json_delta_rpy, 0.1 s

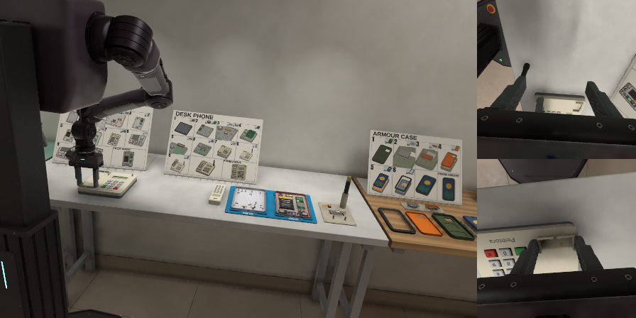R 304 77 817, 0 0 -100, -10 100 0, 53. L 320 296 922, 4 -31 -95, 99 11 0, 88. Base. Camera -756 -647 1400, 93 13 -34, 18 -98 9

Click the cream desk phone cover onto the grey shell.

{"right": {"grip": 0.60}}
